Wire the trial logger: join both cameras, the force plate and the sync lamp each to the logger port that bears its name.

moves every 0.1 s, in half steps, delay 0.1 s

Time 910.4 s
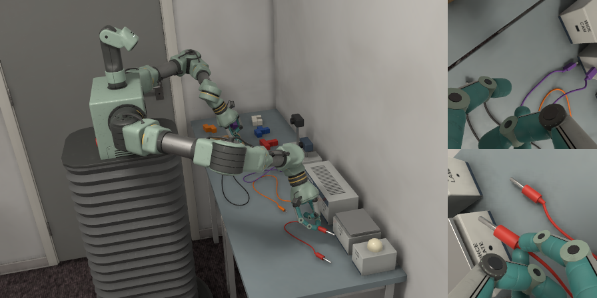C527 R557734566533588466439547563015t500528600i507501644m490504645e491655542 L501721708546588508587453513031t500471603i518490646m481490646e449653767

R468492583499428498500
R469500584500428500500
R471508583500428500500e499502496
R468520580502430499500e499510498
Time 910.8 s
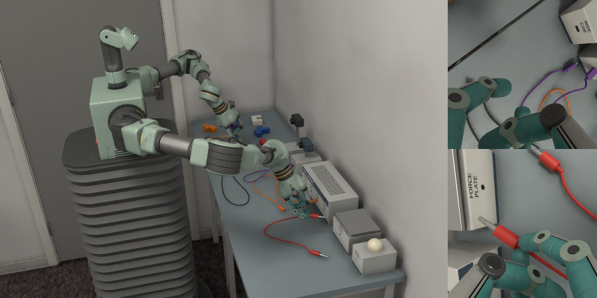C527 R552733583545588485417548527015t500528600i507501644m490504645e489653538 L501721708546588508587453513031t500471603i518490646m481490646e449653767

R470530576502434499500
R481536564502446499500
R496536551502460499500
R509530532502476499500
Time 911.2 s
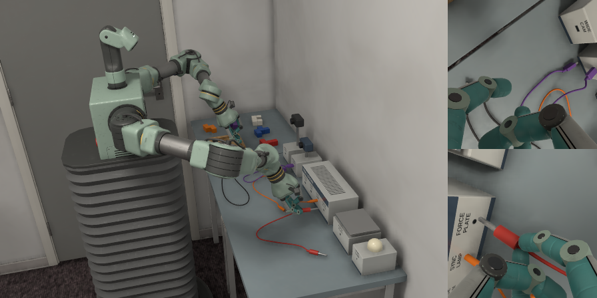C527 R549739594548587500413548500014t500528600i507501644m490504645e489655538 L501721708546588508587453513031t500471603i518490646m481490646e449653767

R514520517
R511508507
hold
hold
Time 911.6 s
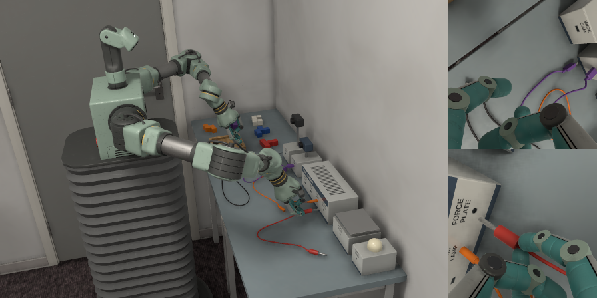C527 R551742597549587504413549494015t500528600i507501644m490504645e490658540 L501721708546588508587453513031t500471603i518490646m481490646e449653767

hold
hold
hold
R503502500499502498500
R507506502500504497500
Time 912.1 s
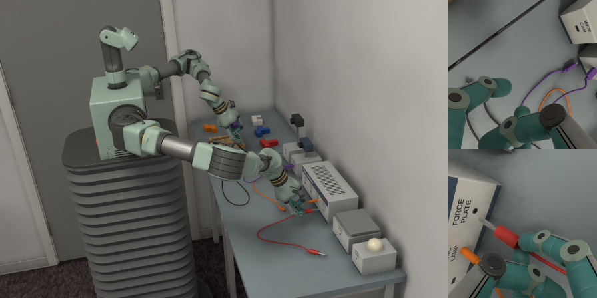C527 R551742597549587504413549494014t500528600i507501644m490504646e491658541 L501721708546588508587453513031t500471603i518490646m481490646e449653767

R510508502499504496500
R511508504500504494500
R510504502
R508502503
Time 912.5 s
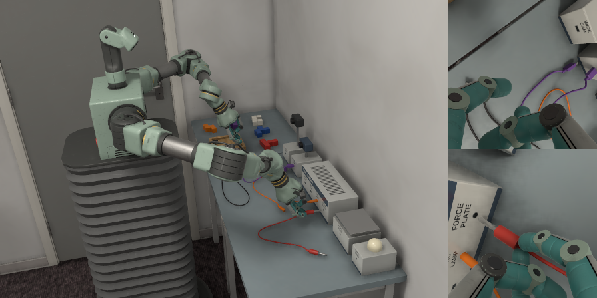C527 R553744597550586503414551496015t500528600i507501644m490504646e491660542 L501721708546588508587453513031t500471603i518490646m481490646e449653767

R507498502
R508498503
R507496502
R507496502
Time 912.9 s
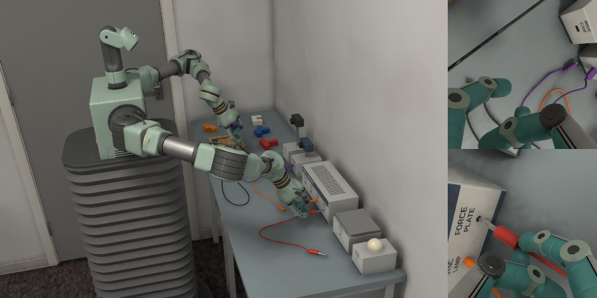C527 R555744598551586503414551496015t500528600i507501644m490504646e492661543 L501721708546588508587453513031t500471603i518490646m481490646e449653767

R507496502
R508496503
R511496504
R514494504
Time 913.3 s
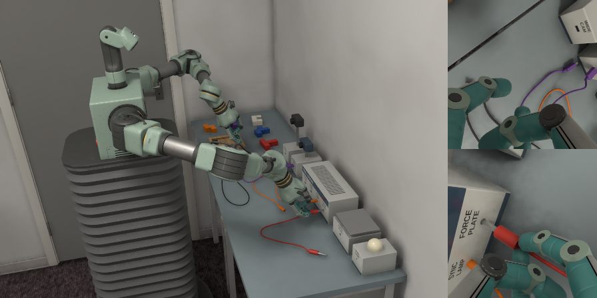C527 R556744598551586503414551496015t500528600i507501644m490504646e492661544 L501721708546588508587453513031t500471603i518490646m481490646e449653767

R515492503
R517490504
R521490506
R524492506
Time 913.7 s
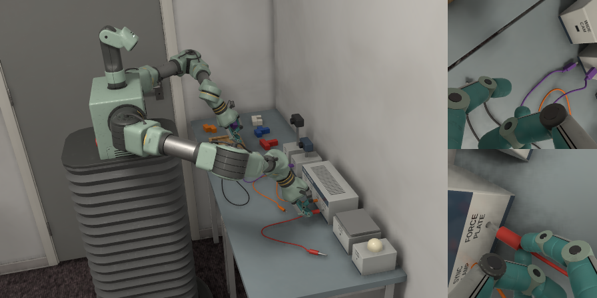C527 R558744598551586503414551496016t500528600i508503644m491507646e493661545 L501721708546588508587453513031t500471603i518490646m481490646e449653767

R522494505
R522494505
R524494506t500500502e512498524
R528496505t500500499i490495495m510491494
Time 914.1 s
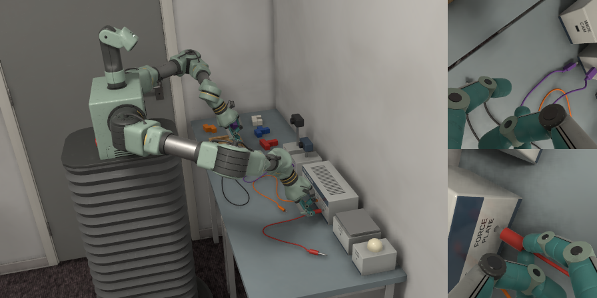C527 R561743599550586503414550496018t500528600i508506645m491511646e494661547 L501721708546588508587453513031t500471603i518490646m481490646e449653767

R531494505500500497500m509489494
R534494506t500500499i490493495m509489494
hold
Rt500500501
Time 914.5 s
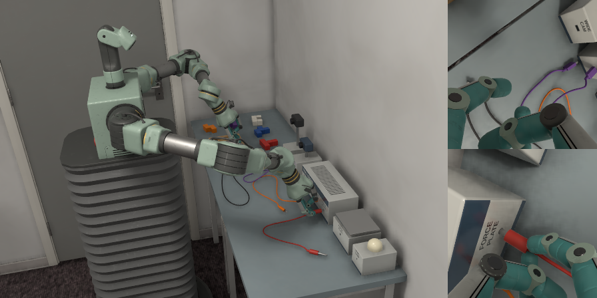C527 R563743599549587502413550497024t500528600i508511645m492515646e495660549 L500721708546588508587453513031t500471603i518490646m481490646e449653766

hold
hold
R503502500
R485506497
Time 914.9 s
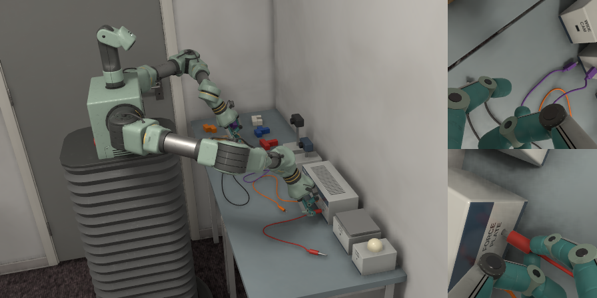C527 R563743599549587502413549497025t500528600i508513646m492517646e495660550 L501721708546588508587453513031t500471603i518490646m481490646e449653766

R478508495
R479506494t500500502
R486502496i490498496m510494495
Rt500501500i491502497m510497495
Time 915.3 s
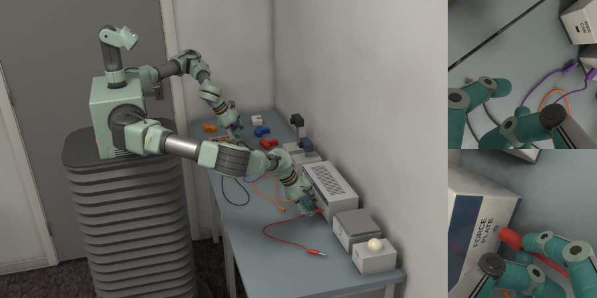C527 R561744599551586503414551496016t500528601i508503644m491507646e494660547 L502721708546588508587453513031t500471603i518490646m481490646e449653767

Rt500500499m510499496
Ri492503498
hold
hold
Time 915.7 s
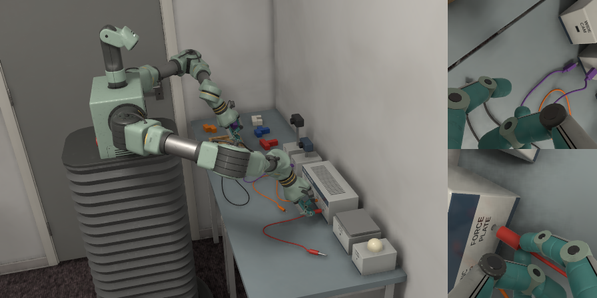C527 R560744599551586503414552496015t500528601i507502645m490506646e494661546 L501721708546588508587453513031t500471603i518490646m481490646e449653767

Rt500500501i508505499m492505499
hold
hold
Rt500500499i510506501m492504501
Rt500500498i506504502m497501501
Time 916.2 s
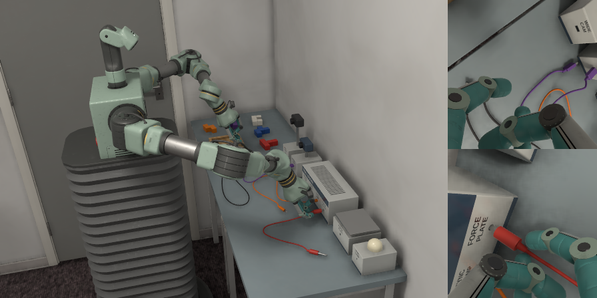C527 R559744599551586503414551496025t500528602i513506644m484510645e493661546 L501721708546588508587453513031t500471603i518490646m481490646e449653767

Ri503503502m499500501
Rm501499501
Ri499501501
Rt500500501
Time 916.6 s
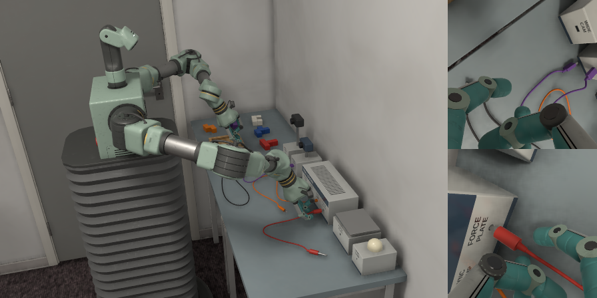C527 R560744599551586503414551496032t500528600i519510646m481511646e493661546 L501721708546588508587453513031t500471603i518490646m481490646e449653767

Rt500500502
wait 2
R498496501500492503500
R498496501500482506500
R501494502498476507500
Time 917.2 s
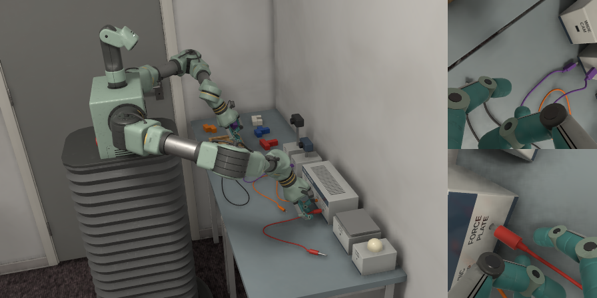C527 R560744599550586504414551494031t500528602i518511646m482511646e493661546 L501721708546588508587453513031t500471603i518490646m481490646e449653767

R500496500498476507500
R498496501500482506500
hold
R498496501
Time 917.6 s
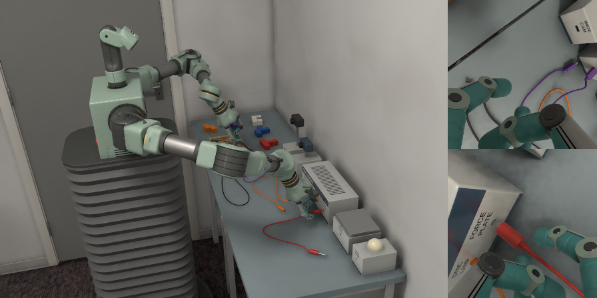C527 R560744599546588509413547483031t500528602i518511646m482511646e493659545 L501721708546588508587453513031t500471603i518490646m481490646e449653767

hold
hold
hold
Ri488493497m511494498
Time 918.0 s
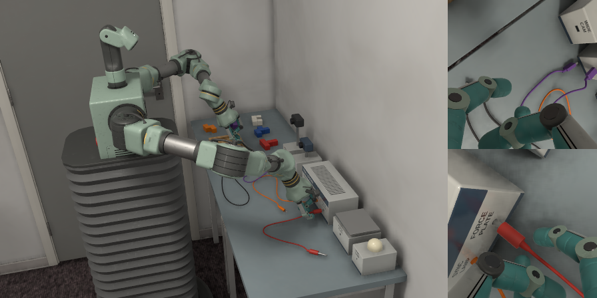C527 R560744599546588510413547482031t500528602i518511646m482511646e493659545 L501721708546588508587453513031t500471603i518490646m481490646e449653767

Rm512493497
Ri488493496m512493496
Ri489494495m512493494
Ri487493494m513493493
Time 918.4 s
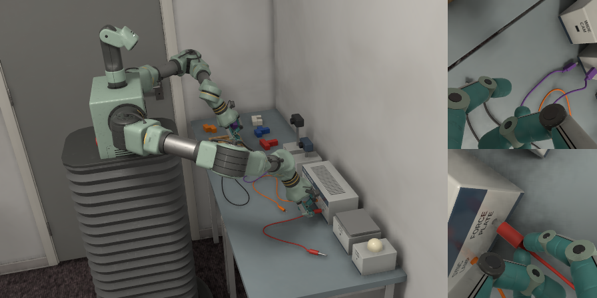C527 R560744599546588510413547482016t500528602i509504644m491504645e493659545 L501721708546588508587453513031t500471603i518490646m481490646e449653767

Rm513494493
Rt500500499i488496495
Rt500500498
Rm513497493
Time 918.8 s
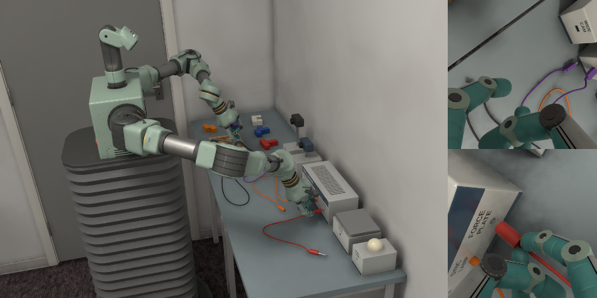C527 R559744599546589510413547482015t500528600i508502645m491503645e493659545 L501721708546588508587453513031t500471603i518490646m481490646e449653767

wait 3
R508496503499500498500
R514494504
R520492504
R522490505
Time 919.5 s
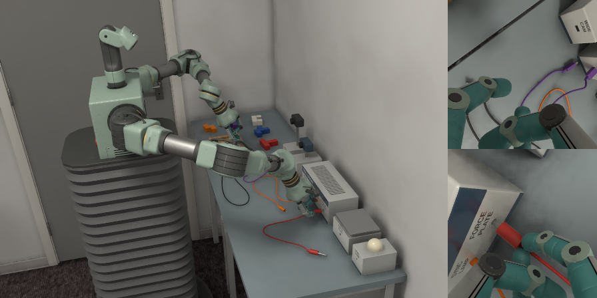C527 R560744599545589509413546482016t500528600i508505645m491505645e493659546 L501721708546588508587453513031t500471603i518490646m481490646e449653767

R525490505
R526492506
R529494507i488491493
R532494507i489491493
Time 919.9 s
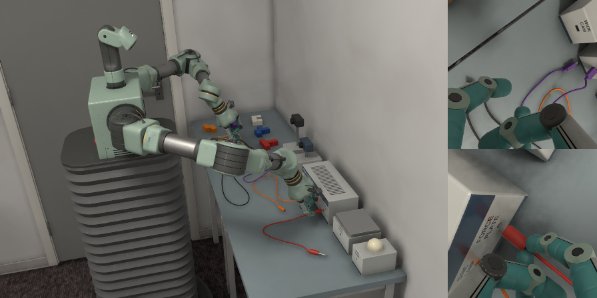C527 R562743599545589509413545482020t500528600i508510646m492510645e494659547 L501721708546588508587453513031t500471603i518490646m481490646e449653766

R533494508
R536494509t500500501
R535496507t500500502
hold
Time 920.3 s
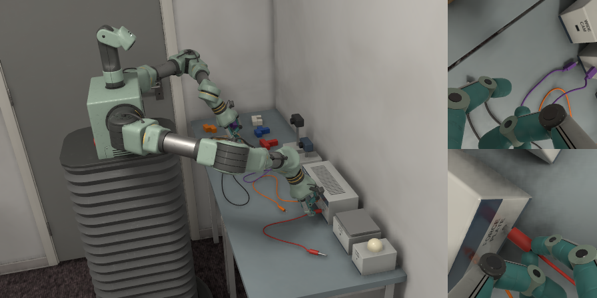C527 R563743600544590509412544482026t500528601i508515646m492515645e495659549 L500721707546588508587453513031t500471603i518490646m481490646e449653766

hold
hold
R526500506
R526500509
hold
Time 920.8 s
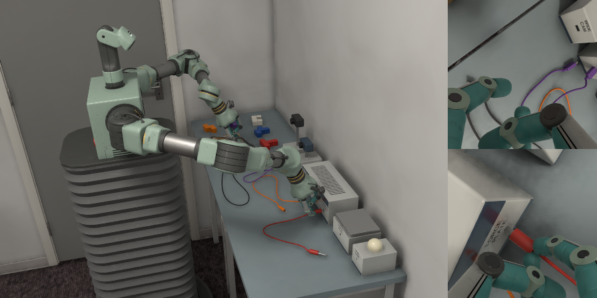C527 R563743600543590508412544482027t500528602i508516646m492516645e495659549 L500721708546588508587453513031t500471603i518490646m481490646e449653766

hold
R526500506
R528502505
hold
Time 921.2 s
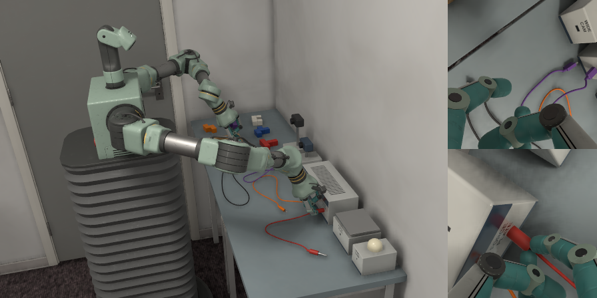C527 R565743601544589509412545482023t500528602i509513646m492512645e496659550 L501721708546588508587453513031t500471603i518490646m481490646e449653766

R517498501
hold
R518498500t500500499
Rt500500498
hold
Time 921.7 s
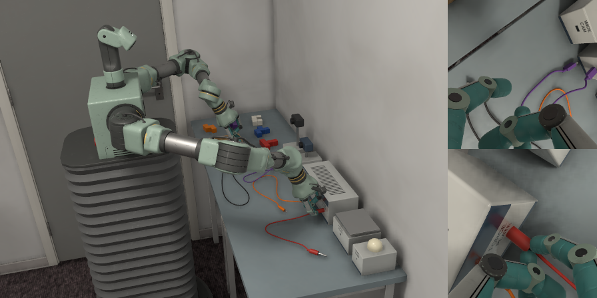C527 R565743600544589509413545482022t500528602i509512646m492512645e496659550 L501721708546588508587453513031t500471603i518490646m481490646e449653767

R517496501
R515494503
hold
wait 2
R515496503
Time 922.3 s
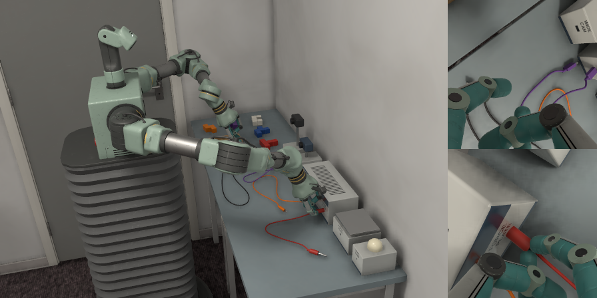C527 R565743600544589509413545482022t500528600i509512646m492512645e495659549 L501721708546588508587453513031t500471603i518490646m481490646e449653767

hold
hold
hold
R506500500e503498503
R496504498
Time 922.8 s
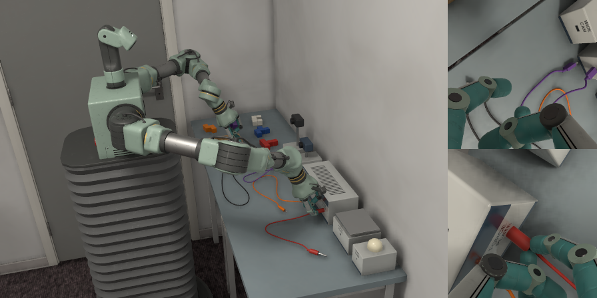C527 R565743600544589509413545482022t500528600i509512646m492512645e495659549 L501721708546588508587453513031t500471603i518490646m481490646e449653767

R487506498
R486504496
R490502498t500500502
R493500498500500497500i488496494m512496494
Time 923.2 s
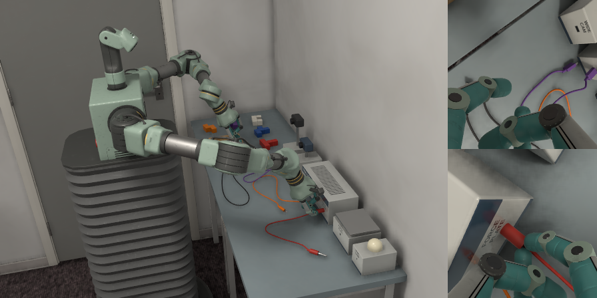C527 R563744600545589509413546482015t500528600i509504645m492504644e495659547 L501721708546588508587453513031t500471603i518490646m481490646e449653767

Rm512498494
Ri488499495m512499494
Rt500500499
Rt500500498
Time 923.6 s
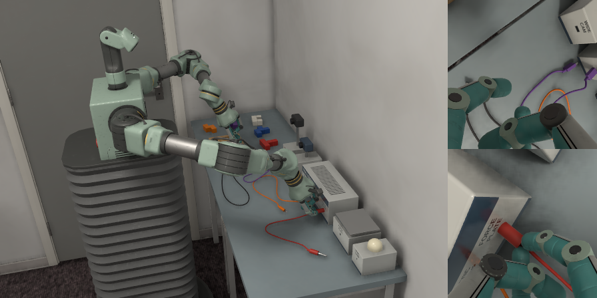C527 R563744600546588509414547482014t500528602i508503645m492503644e494659547 L501721708546588508587453513031t500471603i518490646m481490646e449653767

hold
Ri505504499m495504499
Ri508505499m492505499
Rt500500501
Rt500500502i508504499m492504499
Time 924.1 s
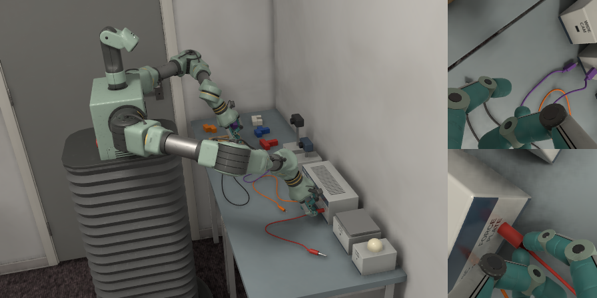C527 R563744600546588509414547482021t500528600i513506644m488506643e494659547 L501721708546588508587453513031t500471603i518490646m481490646e449653767

Ri506504501m493504502
Ri503503502m496503503
Rm499502504
Ri499500502
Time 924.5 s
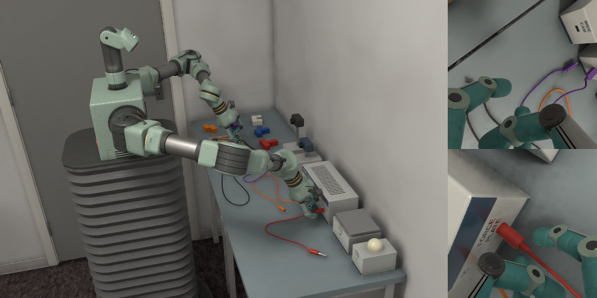C527 R563744600546588509414547482032t500528602i519511646m480510646e494659547 L501721708546588508587453513031t500471603i518490646m481490646e449653767

Ri499500501
Rm501500500
hold
hold
hold
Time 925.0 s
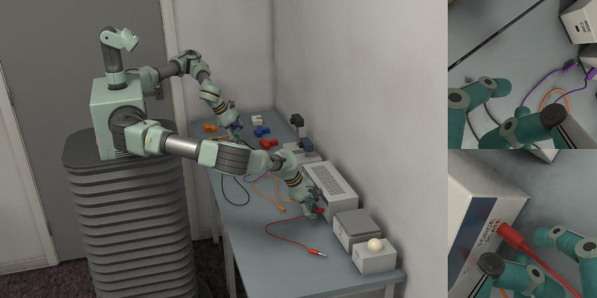C527 R563744600546588509414547482031t500528602i518511647m481511647e494659547 L501721708546588508587453513031t500471603i518490646m481490646e449653767

hold
R490484498
R481468493500502500500
R465448475500512500500
R453440451500524500500
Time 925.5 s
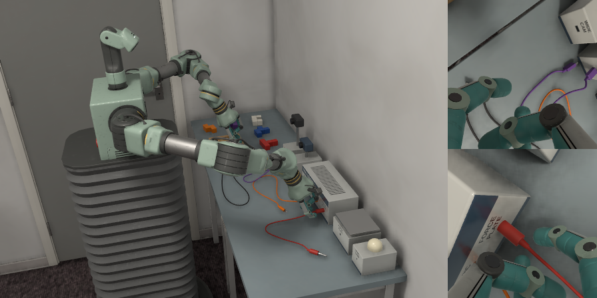C527 R561741599546588509414547483031t500528602i518511647m481511647e493656544 L501721708546588508587453513031t500471603i518490646m481490646e449653767

R447448419500542500500
R450462392500558500500
R460484373500572500500e467490452
R471502367500578500500e470498465
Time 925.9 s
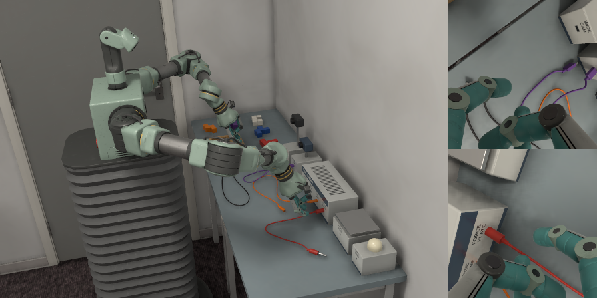C527 R553733585547588497412547506031t500528602i518511647m481511647e486652533 L501721708546588508587453513031t500471603i518490646m481490646e449653767

R478524379500572500500e481506474
R480542399498560501500e488522486
R484544429498542501500
R488540458500526500500
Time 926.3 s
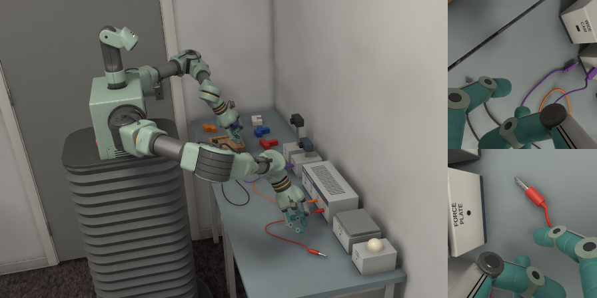C527 R549738564542588479421547540031t500528602i518511647m481511647e482655529 L501721707546588508587453513031t500471603i518490646m481490646e449653767

R492524481
hold
R497500500
hold
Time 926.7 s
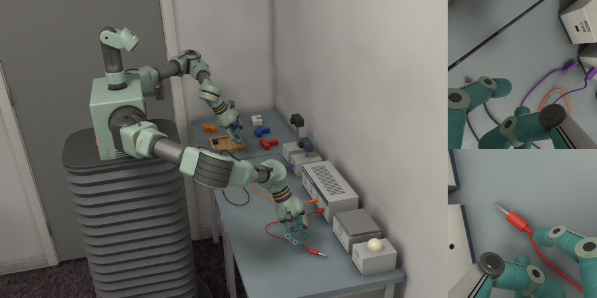C527 R548743560540588476425547546031t500528602i518511647m481511647e482657529 L501721707546588508587453513031t500471603i518490646m481490646e449653767

hold
hold
hold
Ri494496500m507496500
hold
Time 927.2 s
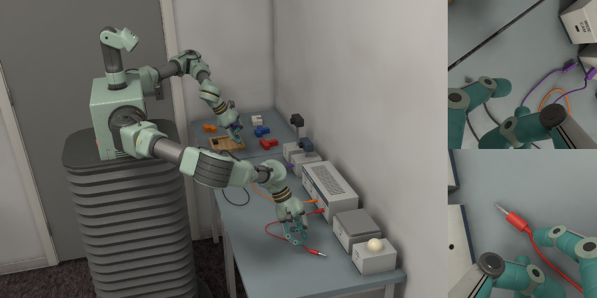C527 R548743560540588476425547546031t500528602i518511647m482510647e482657529 L501721708546588508587453513031t500471603i518490646m481490646e449653767

hold
hold
hold
Ri499500500
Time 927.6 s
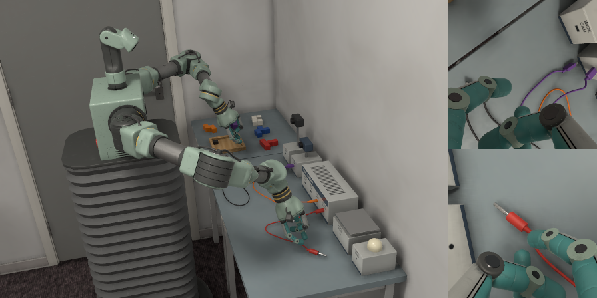C527 R548743560540588476425547546022t500528602i512507647m488507647e482657529 L501721708546588508587453513031t500471603i518490646m481490646e449653767

hold
hold
hold
R505508496
